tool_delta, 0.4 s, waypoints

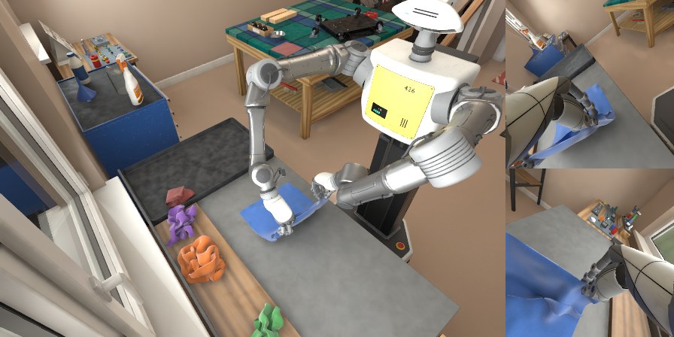R 53 925 591, 0 100 -1, 56 -1 -83, 0, tips 17 41 135, 27 55 136, 7 58 137, -11 51 131. L 216 914 727, 0 100 0, 62 0 -78, 0, tips 17 -42 135, 25 -58 136, 6 -55 137, -11 -51 132. Base. Camera 1061, -5 72 70, 100 7 0

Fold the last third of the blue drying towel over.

R496471463498500501500t503523490i495486495m499490495r500500500 L505477471497500497500t503474490i498512495m500509495r500500500 B500500500
